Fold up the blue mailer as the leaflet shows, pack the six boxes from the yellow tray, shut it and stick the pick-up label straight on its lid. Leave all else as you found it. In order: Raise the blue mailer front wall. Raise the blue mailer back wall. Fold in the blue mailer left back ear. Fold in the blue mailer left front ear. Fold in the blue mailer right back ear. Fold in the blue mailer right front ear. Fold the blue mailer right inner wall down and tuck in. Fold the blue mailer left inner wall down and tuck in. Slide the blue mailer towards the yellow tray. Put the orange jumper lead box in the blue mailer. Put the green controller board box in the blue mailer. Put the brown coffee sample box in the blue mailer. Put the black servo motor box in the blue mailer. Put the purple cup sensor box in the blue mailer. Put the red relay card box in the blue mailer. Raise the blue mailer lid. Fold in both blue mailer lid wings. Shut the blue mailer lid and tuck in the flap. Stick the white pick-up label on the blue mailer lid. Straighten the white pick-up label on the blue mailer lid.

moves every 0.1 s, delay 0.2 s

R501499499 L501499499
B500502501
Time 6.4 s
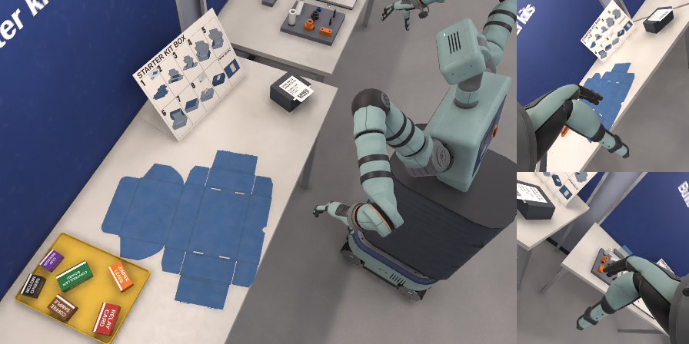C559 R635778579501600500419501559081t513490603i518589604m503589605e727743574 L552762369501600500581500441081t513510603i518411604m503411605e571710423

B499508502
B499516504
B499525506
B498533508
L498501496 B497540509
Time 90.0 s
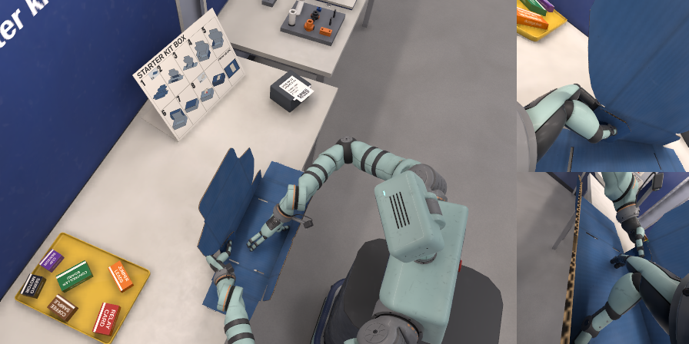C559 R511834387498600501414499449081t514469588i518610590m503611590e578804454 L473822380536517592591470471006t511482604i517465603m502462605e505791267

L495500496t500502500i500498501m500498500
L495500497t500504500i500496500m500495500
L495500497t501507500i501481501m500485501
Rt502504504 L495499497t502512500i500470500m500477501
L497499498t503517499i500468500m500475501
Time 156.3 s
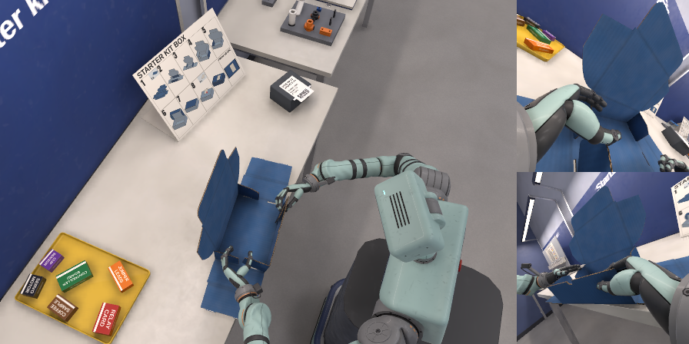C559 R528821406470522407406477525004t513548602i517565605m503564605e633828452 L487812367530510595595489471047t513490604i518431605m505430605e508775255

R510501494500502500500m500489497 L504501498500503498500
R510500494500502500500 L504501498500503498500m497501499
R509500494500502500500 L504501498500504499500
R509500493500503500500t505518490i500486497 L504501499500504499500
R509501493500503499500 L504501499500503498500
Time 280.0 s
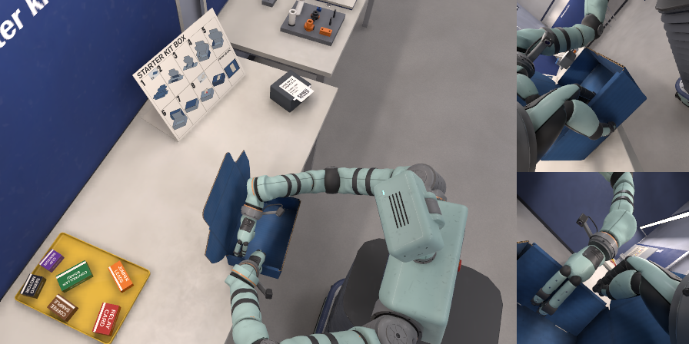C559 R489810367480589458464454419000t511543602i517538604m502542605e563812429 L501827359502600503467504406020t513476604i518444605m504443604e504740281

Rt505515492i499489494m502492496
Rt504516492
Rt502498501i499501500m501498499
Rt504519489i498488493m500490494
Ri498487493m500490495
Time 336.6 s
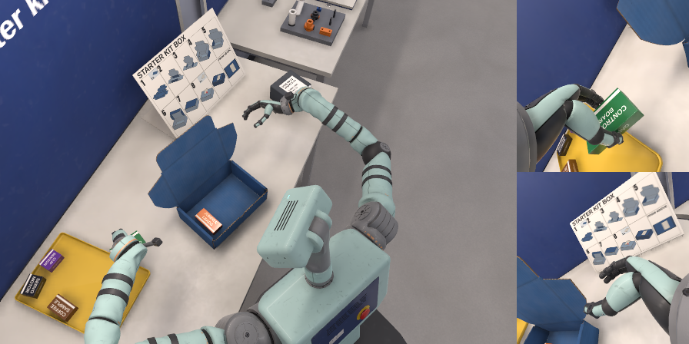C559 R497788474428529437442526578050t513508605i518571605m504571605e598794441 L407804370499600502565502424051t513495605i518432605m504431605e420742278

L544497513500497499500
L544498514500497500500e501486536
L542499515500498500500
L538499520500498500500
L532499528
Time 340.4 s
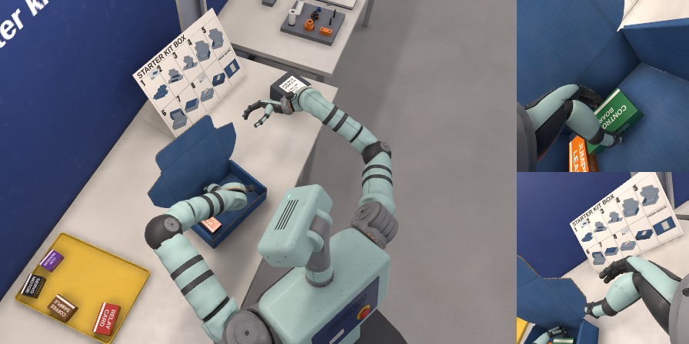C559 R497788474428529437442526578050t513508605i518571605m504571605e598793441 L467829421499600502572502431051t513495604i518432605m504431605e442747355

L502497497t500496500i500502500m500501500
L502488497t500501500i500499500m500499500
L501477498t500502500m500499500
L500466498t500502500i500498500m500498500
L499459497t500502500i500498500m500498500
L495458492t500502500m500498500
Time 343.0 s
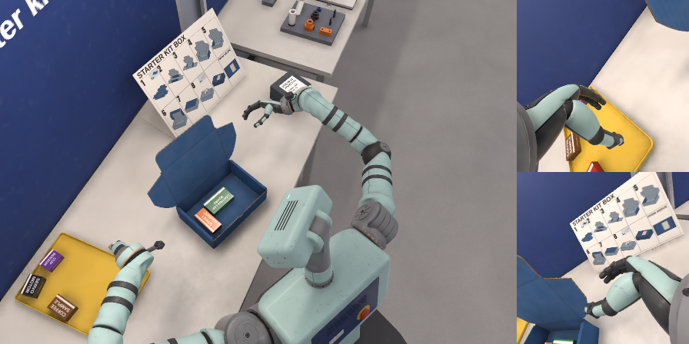C559 R497788474428529437442526578050t513508605i518571605m504571605e598793441 L403805360500600502579501439059t513497604i518425605m504425605e421743272

L458500473500498501500
L458504474500498500500
L459508475
L462512475500498501500
L464513475
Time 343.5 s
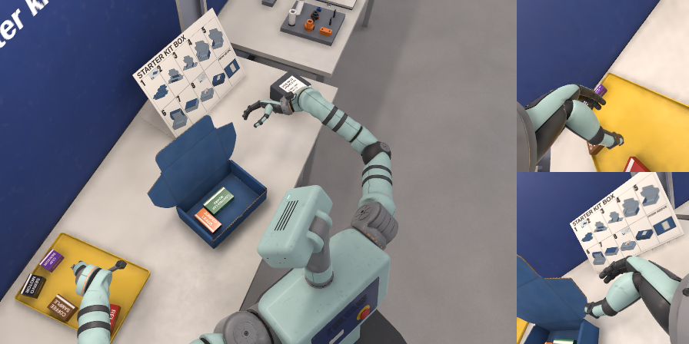C559 R497788474428529437442526578050t513508605i518571605m504571605e598793441 L379806346500600502582501442059t513497604i518425605m504425605e424747263

L466512478500499501500
L469511481500499501500e494499511
L477508485500499501500
L486504490
L494502495
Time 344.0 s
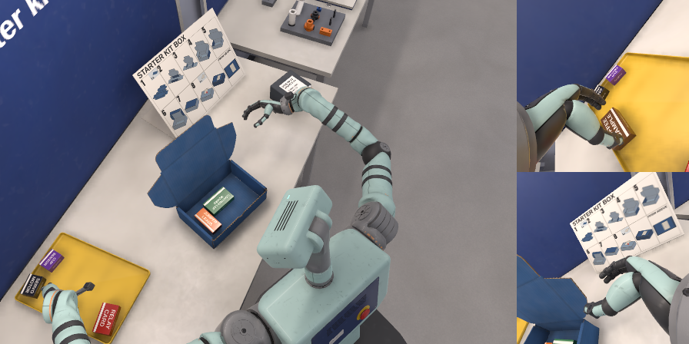C559 R497788474428529437442526578050t513508605i518571605m504571605e598793441 L358814334499600501583501444059t513497604i518425605m504425605e423748265

hold
hold
hold
hold
hold
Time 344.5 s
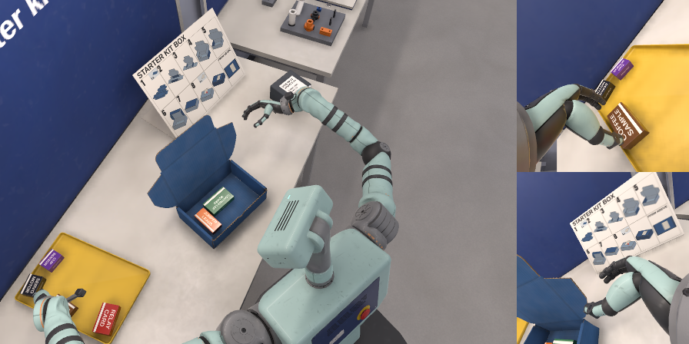C559 R497788474428529437442526578050t513508605i518571605m504571605e598793440 L354816331499600502583502445059t513497604i518425605m504425605e422748266

L502498500
L502498501
hold
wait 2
L502503500t500505500i500494500m500494500
L502508500t500511500i500489500m500488500
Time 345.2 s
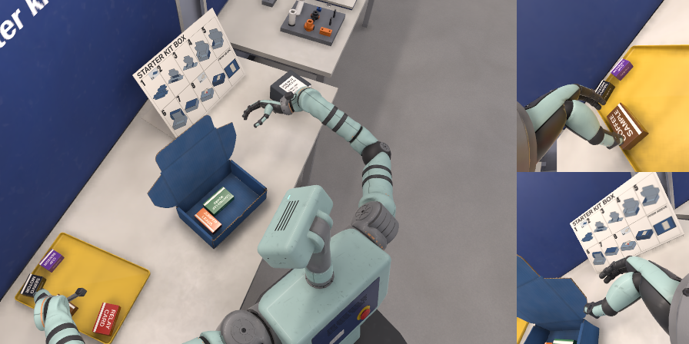C559 R497788474428529437442526578050t513508605i518571605m504571605e598793440 L354815332499600501583502445059t513497604i518425605m504425605e422748266

L502513500500499500500t500512500i500489500m500488500
L502517501i500493499
L502518501
L502517500
L502513500
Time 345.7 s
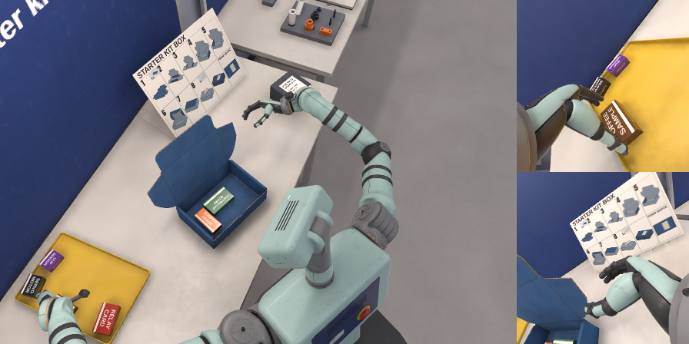C559 R497788474428529437442526578050t513508605i518571605m504571605e598793440 L355822332499600501584502445081t513508604i518414605m504413606e421749268

L501507500
L501502500
Li499499500
hold
hold
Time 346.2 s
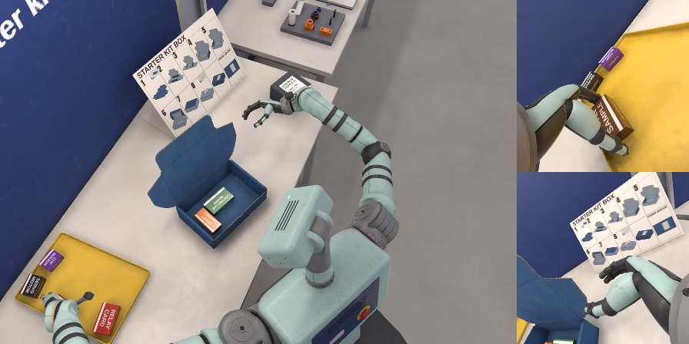C559 R497788474428529437442526578050t513508605i518571605m504571605e598793440 L355828332499600501584502445081t513509603i518413605m504413606e419750271

Lt500491501i500505500m500504500
hold
Li500506500m500504500
Lt500494500i500505500m500504500
Lt499500500i500501500m500504500
Lm500504499
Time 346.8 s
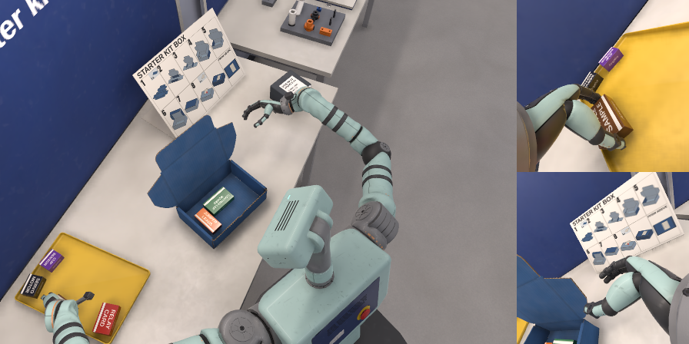C559 R497788474428529437442526578050t513508605i518571605m504571605e598793440 L355828332499600501584502445070t513501604i517419605m504417605e419750271

Lm500505500
Lt501494501i500504501m499500500
Lt501487501i500507501m500501500
Lt501482501i500510501m500502500
Lt501483500i500510501m500504500
L501493499
L501483500i500511501
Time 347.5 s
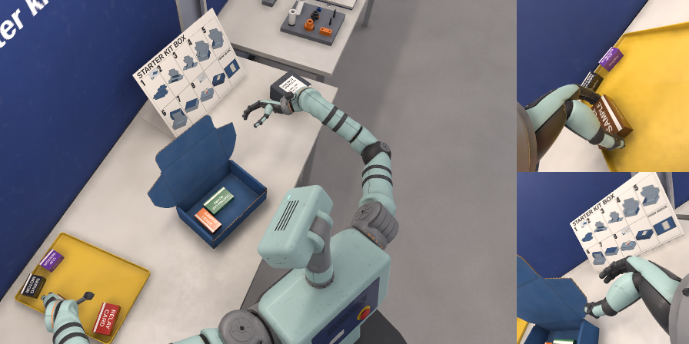C559 R497788474428529437442526578050t513508605i518571605m504571605e598793440 L355828332499600501584502445068t513500605i517420605m503419605e419750271

L506474503
L514469508t500485500
L524472513500501500500
L533479518500503500500
L538483521500503500500
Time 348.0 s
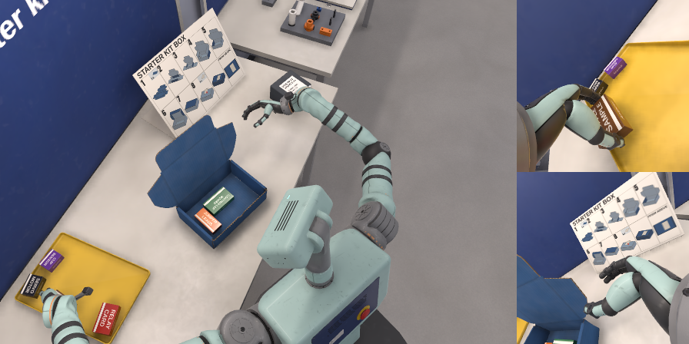C559 R497788474428529437442526578050t513508605i518571605m504571605e598793440 L358819334499600502584502445067t513499605i518420605m503419605e421748267

L541484522500502499500
L541484523500503499500
L539484524500503499500
L538485524500503500500
L539486524500503500500
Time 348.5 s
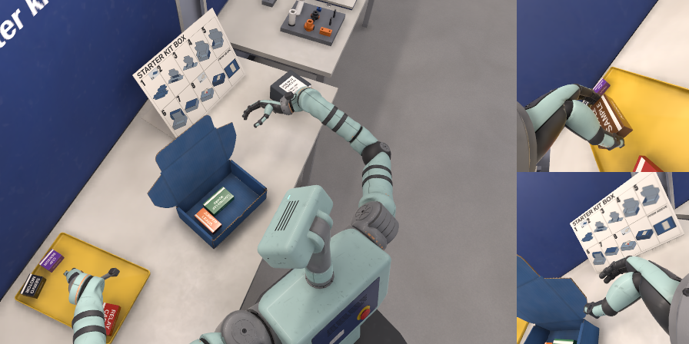C559 R497788474428529437442526577050t513508605i518571605m504571605e598793440 L378810345498600502581502441067t512499604i518420605m503419605e424747263

L541488524500503499500
L543492524e494491521
L542495524500502499500
L542496525500502500500
L542497524500502500500
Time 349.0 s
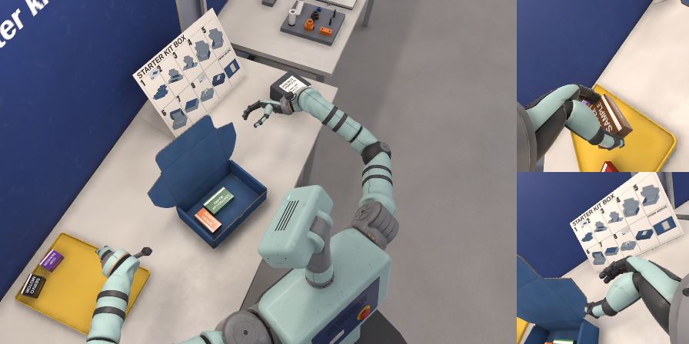C559 R497788474428529437442526578050t513508605i518571605m504571605e598793441 L400804359499600502578502438067t512499604i518420605m503419605e422744270

L542498523500502499500
L541498522500502499500t502485500m500505500e497487538
L541499522500502500500
L540500525500502500500
L538501528500502499500
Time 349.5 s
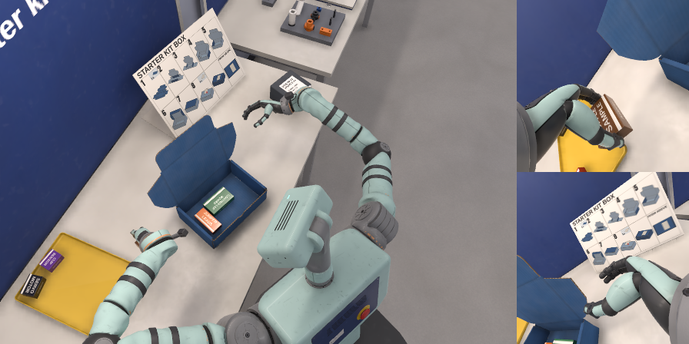C559 R497788474428529437442526578050t513508605i518571605m504571605e598793441 L423803372499600501576502435067t512499604i518420605m503419605e419738287

L536501531501502499500e509489550
L533500533
L531499534500501500500
L531497535
L531497535
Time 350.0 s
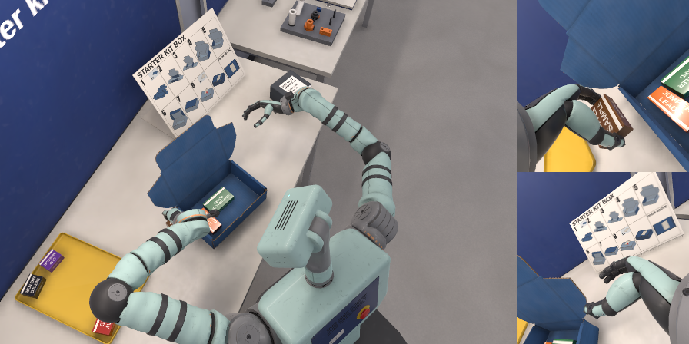C559 R497788474428529437442526578050t513508605i518571605m504571605e598794441 L443804388499600501574502433067t513499605i518420605m503420605e423732314

L531497535501501500500
L530499535
L530500535
L529500535501501500500t500485500i499511500m501504500
L529499535
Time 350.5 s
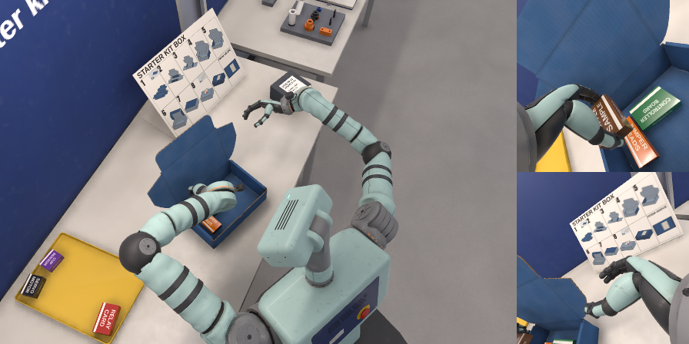C559 R497788474428529437442526578050t513508605i518571605m504571605e598793441 L461804409499600501573502432067t513499605i518420605m503420605e436730338

L529501534
L528506534501501499500
L523516528
L513529517
L505538508
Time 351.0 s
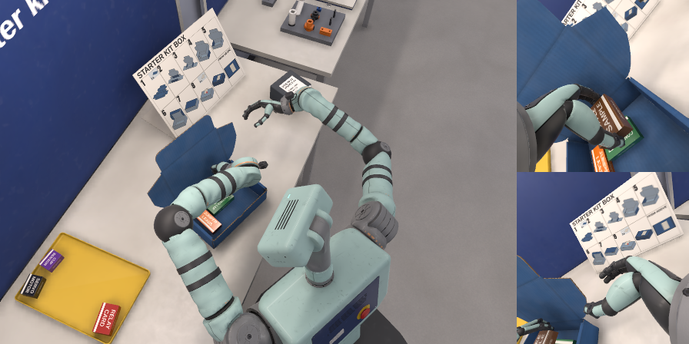C559 R497788474428529437442526578050t513508605i518571605m504571605e598793441 L478806429499600500573501431067t513499604i518421605m504420605e452735357

L500539502
L498532499
L499521498
L499511498
L499505498
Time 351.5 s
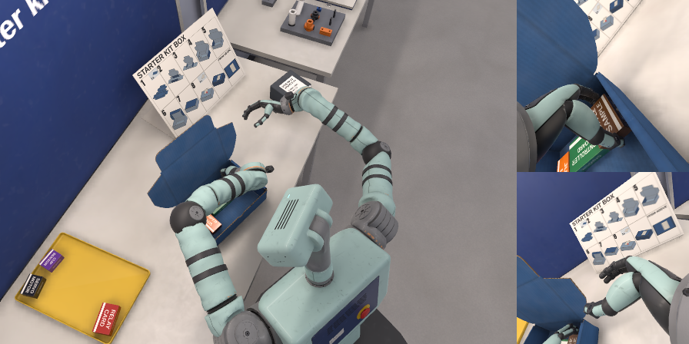C559 R497788474428529437442526578050t513508605i518571605m504571605e598793441 L482825434499600501573501431066t513499604i518421605m504420605e457749364

hold
L500499499
hold
hold
hold
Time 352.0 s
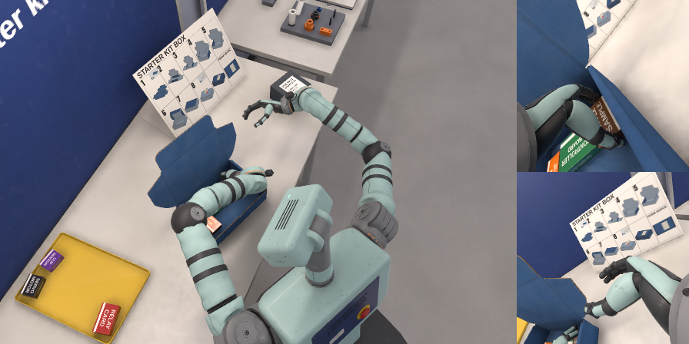C559 R497788474428529437442526578050t513508605i518571605m504571605e598793441 L482829434499600501572501431066t513499604i518421605m504420605e457751365

hold
L499498498
L498498498
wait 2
L500499498
hold
Lt500493501i500505501m500502501
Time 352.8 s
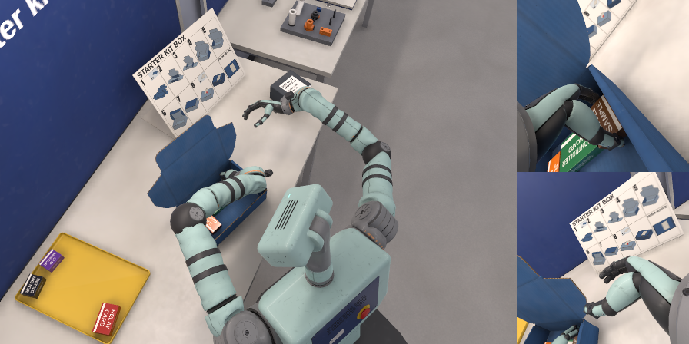C559 R497788474428529437442526577050t513508605i518571605m504571605e598793441 L482829434499600501572501431066t513499604i518421605m504420605e456751365

Lt500501500i500501500m500501500
Li500499500m500499500
Lt500501500i500498500m500498500
Lt500501500i500498500m500497500
Lt500502500i500497500m500497500
Lt500502500m500498500
Lt500502500m500501500
L500492499m500501500
L500482499
L500470498i500501500
L500459498m499500500
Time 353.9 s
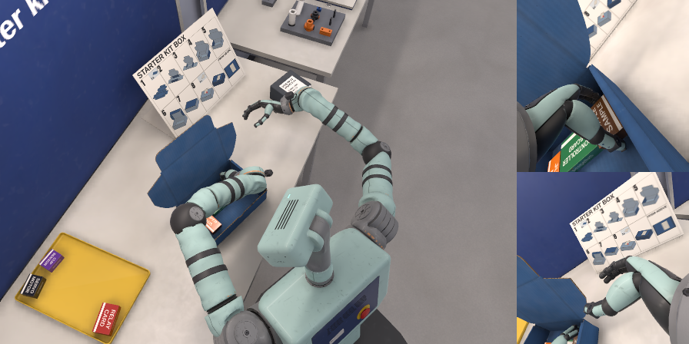C559 R497788474428529437442526577050t513508605i518571605m504571605e598793441 L482828434499600501572501431075t513504604i518416605m504417605e456750365

L497456494i500501501
L490460486
L483471477
L474486467500498501500i500501500e477483475
L469496461500497501500
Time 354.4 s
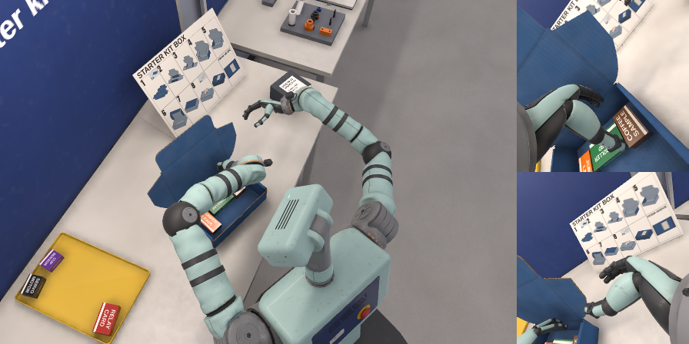C559 R497788474428529437442526577050t513508605i518571605m504571605e598793441 L480808431499600502572502431075t513504604i518416605m503417605e453738358

L469498460499497500500
L469498460499497500500
L468498460499496500500
L467499460499496500500
L467499461499497501500
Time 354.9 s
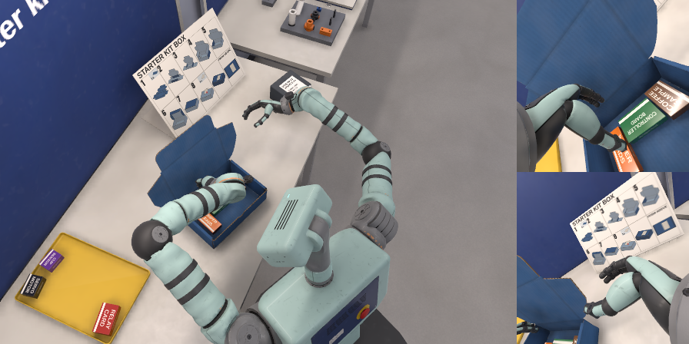C559 R497788474428529437442526577050t513508605i518571605m504571605e598794441 L464804412499600503575503434074t513504604i518417605m503417605e438730342

L467499460499496501500
L467500460499496500500
L466500461499496500500
L465500463500496500500
L462500468500496501500
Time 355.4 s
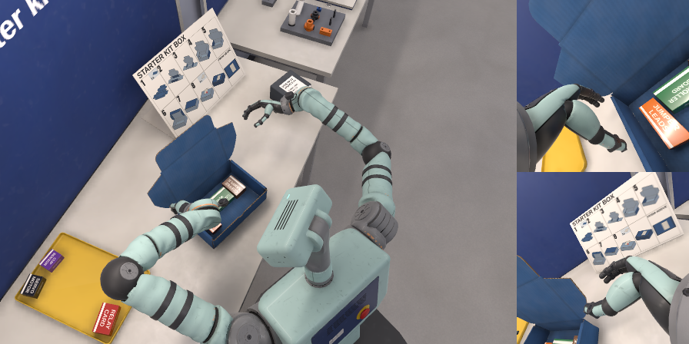C559 R497788474428529437442526577050t513508605i518571605m504571605e598794441 L445804391498600502579503439074t513504604i518417605m503417605e425730319

L457501477499496501500e492510466
L454501483499495500500
L453499484500495501500
L452499484500495501500
L452498484500495501500
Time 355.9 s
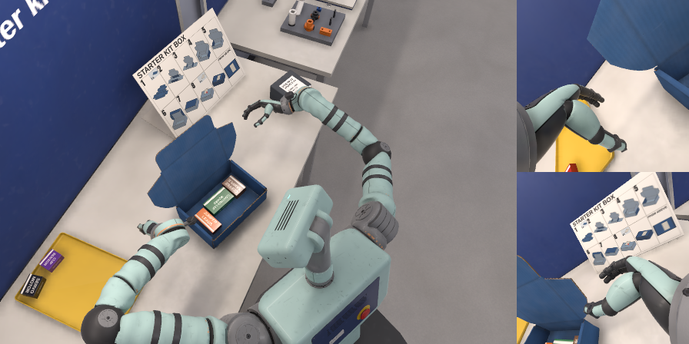C559 R497788474428529437442526578050t513508605i518571605m504571605e598793440 L423805377498600502584503445074t513504604i518417605m503417605e419735296

L453498484500495501500
L453498485500495501500
L454498485501495501500
L453498484501495501500
L453498484500495501500e500503499
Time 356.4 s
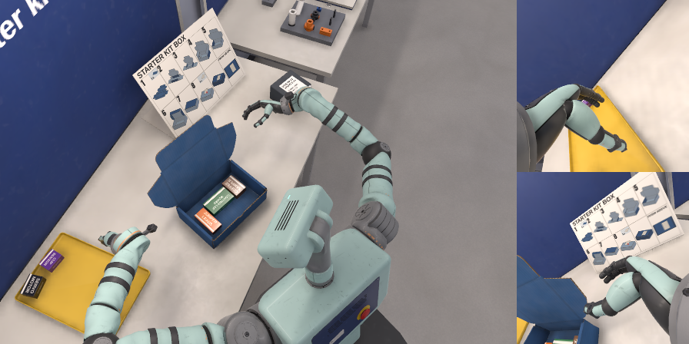C559 R497788474428529437442526578050t513508605i518571605m504571605e598793441 L396805369497600501588503453074t513504604i518417605m503417605e418741284

L454498485500496501500
L455498487500496501500
L454498487501495501500
L454502487501495501500
L455509487500496501500
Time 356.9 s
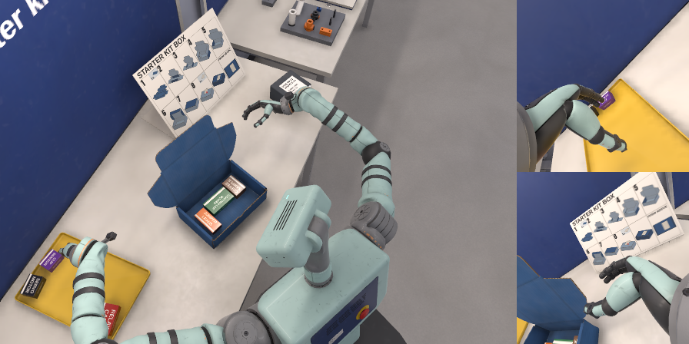C559 R497788474428529437442526578050t513508605i518571605m504571605e598794441 L369805361497600501592503461074t513504604i518417605m503417605e418744282

L457513487500497502500
L457514487500497502500e493513523
L459513487501497501500
L462511489501498501500
L469510492500498501500
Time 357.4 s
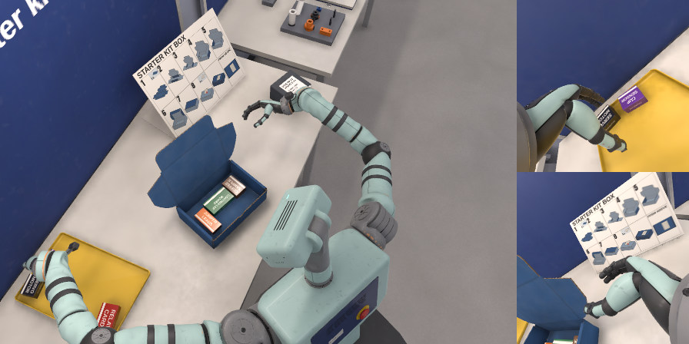C559 R497788474428529437443526578050t513508605i518571605m504571605e598793441 L343811354497600501595504468074t513504604i518417605m503417605e415749291

L479508495
L489505497
L497501498
hold
L502498500500499501500
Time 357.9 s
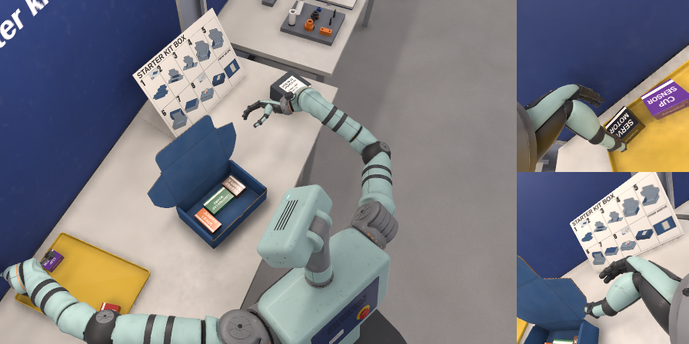C559 R497788474428529437442526578050t513508605i518571605m504571605e598793441 L328816350497600502596504471074t513504604i518417605m503417605e413759301

hold
hold
hold
hold
hold
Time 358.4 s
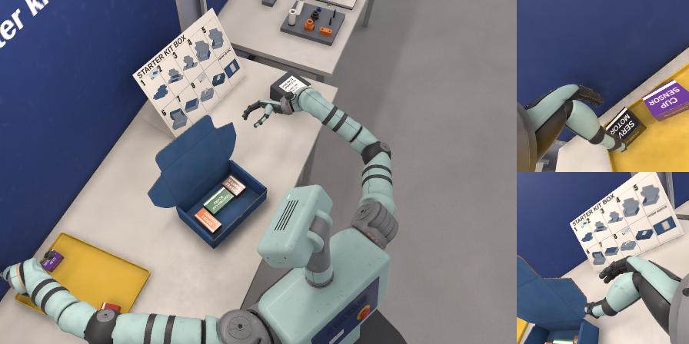C559 R497788474428529437442526578050t513508605i518571605m504571605e598793441 L328816350496600502596505471074t513504604i518417605m503417605e413759302

L504497500
hold
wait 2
L502502499t500494500i500505500m500505500
L502506499
L503510498
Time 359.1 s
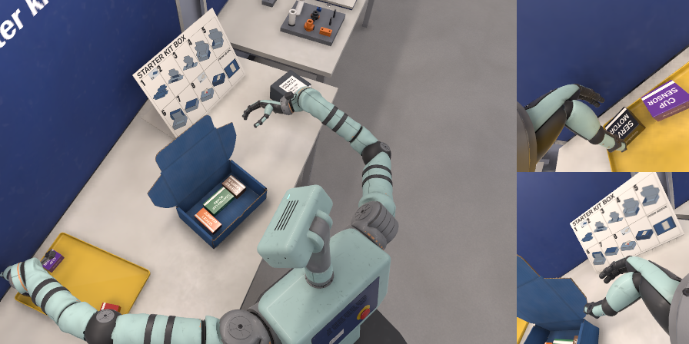C559 R497788474428529437442526578050t513508605i518571605m504571605e598793441 L328816350496600502596505471074t513504604i518417605m503417605e413759301

L503513498500499500500t500495500i500504500m500505500
L503515497t500499500i500501500m500501500
L503514497500499500500t500495500i500503500m500501500
L503510498t500498500m500502500
L503505499500499500500t500496500m500502500
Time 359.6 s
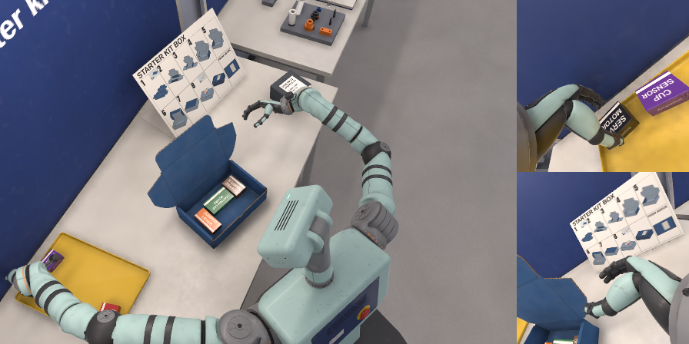C559 R497788474428529437442526578050t513508605i518571605m504571605e598793441 L329823349496600501596505472061t513497604i518424605m503424605e412761301

Lt500491500i500505500m500504500
L502499499t500499500i500501500m500501500
Lt500502500m500501500
hold
Lt500497500i500503500m500503500
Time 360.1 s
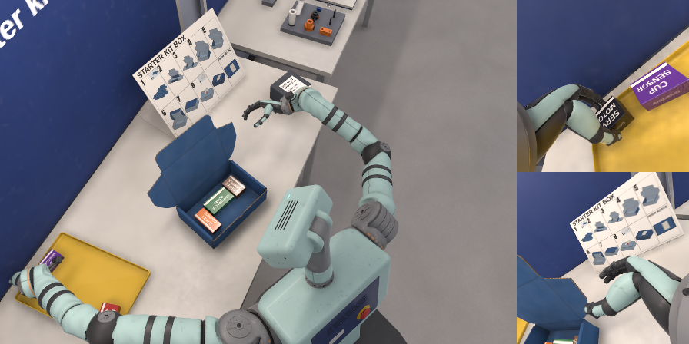C559 R497788474428529437442526578050t513508605i518571605m504571605e598793441 L329826349496600501596504474050t513490605i518428605m503426605e412763301

Li500505500m500505500
Lm500505500
Lt500496500i500505500m500505500
Lt500496500i500499500m500505500
Lt500496500i500499500m500505500
